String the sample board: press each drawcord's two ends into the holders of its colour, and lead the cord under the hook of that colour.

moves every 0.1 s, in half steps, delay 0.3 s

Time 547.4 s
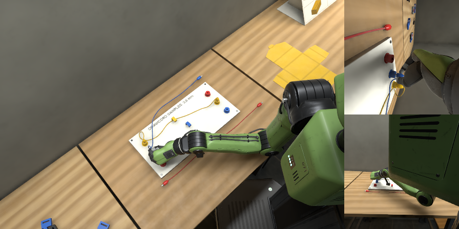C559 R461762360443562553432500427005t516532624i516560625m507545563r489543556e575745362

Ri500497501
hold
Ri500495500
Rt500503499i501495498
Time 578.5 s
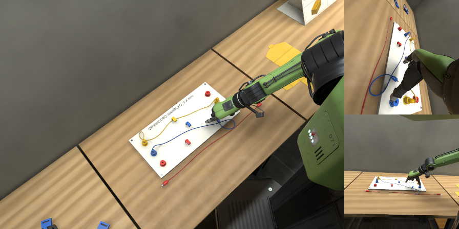C559 R531758398492596526406502467073t515487623i515606624m506544574r490540566e618673413

hold
R498504502t500512502i500493502
R499506504t500517501i500488502
R498508502502498502500t500515499i500489501
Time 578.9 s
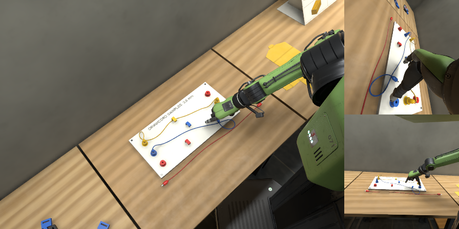C559 R531758398492596526406502466073t515487623i515606624m506544574r490540566e618673413

R496508503t500510494i500488495
R496508503t500510487i500489490
R499508504t501510485i501487483
Rt501510488i501489487
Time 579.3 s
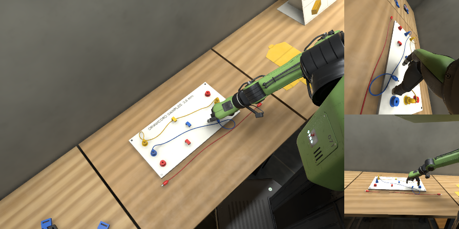C559 R530759398492596527406501466051t515503624i515595626m506544574r490540566e618674413

R498500500500500500500t501512494i501490493
Rt500508497i501490498
R500500498t500504499i500495499
Ri501495500
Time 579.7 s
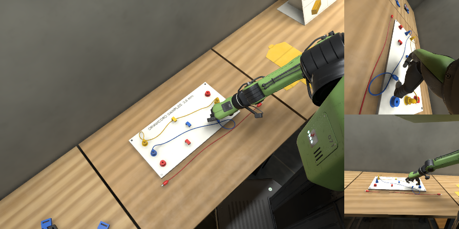C559 R530760399491596528406501466028t517517608i516576608m506544574r490540566e618675412

hold
hold
Rt501503500
Rt501504500i500497500
